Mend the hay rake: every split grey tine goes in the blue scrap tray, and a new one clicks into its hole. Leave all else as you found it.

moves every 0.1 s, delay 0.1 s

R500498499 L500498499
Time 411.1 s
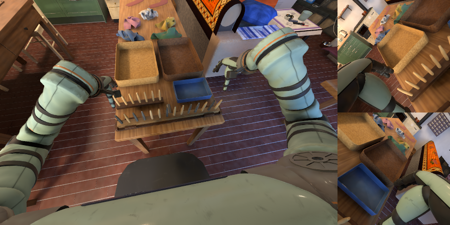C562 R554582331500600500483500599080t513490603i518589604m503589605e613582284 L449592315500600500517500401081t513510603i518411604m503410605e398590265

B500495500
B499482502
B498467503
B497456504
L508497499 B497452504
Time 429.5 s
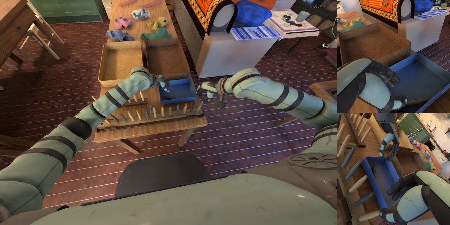C562 R543607325499600500441500581026t513520604i520559606m505558605e624570276 L497620349555583489499488401025t513479604i520441606m505441606e420593278

L451492490503505509500
L451492491503505509500
L451493491503505509500
L451493491502505508500
L451493491502505508500
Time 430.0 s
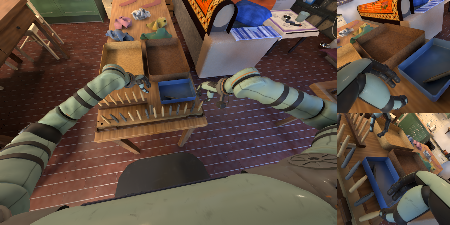C562 R543607325499600500441500581026t513520604i520559606m505558605e624570276 L470616344539591491492494401025t513479604i520441606m505441606e400587270

L451493491503505509500
L451494490503505509500
L452494490503505509500
L452494491503504509500
L453494491502504508500
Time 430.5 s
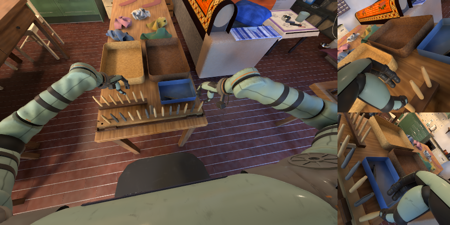C562 R543607325500600500441500581026t513520604i520559606m505558605e624570276 L443614339523597494484498401025t513479604i520441606m505441606e385579259

L457496491502504508500
L461497493503504507500
L464499493502504507500
L465500493502503507500
L467501493502503506500
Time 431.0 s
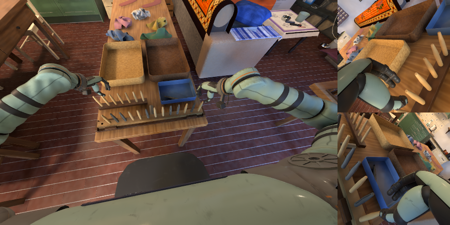C562 R543607325500600500441500581026t513520604i520559606m505558605e624570276 L423613335510599497477499403025t513479604i520441606m505441606e378573251

L468501494502503506500
L470500494502502505500
L475501494501502504500
L485500497501501503500
hold
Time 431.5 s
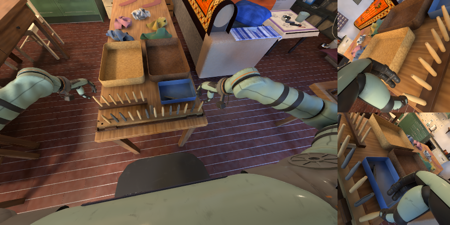C562 R543607325500600500441500581026t513520604i520559606m505558605e624570276 L407614333501600500472500404025t513479604i520441606m505441606e373569242

hold
L501498499
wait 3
L501499499
hold
hold
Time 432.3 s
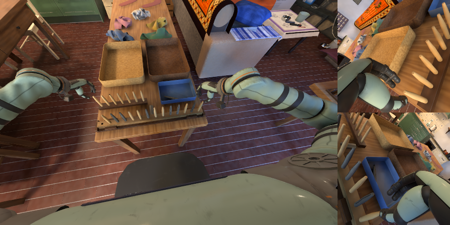C562 R543607325500600500441500581026t513520604i520559606m505558605e624570276 L407615333500600500473500404025t513479604i520441606m505441606e373569242

hold
L501510499
L501522499
L501527499
L501527499
L501521499
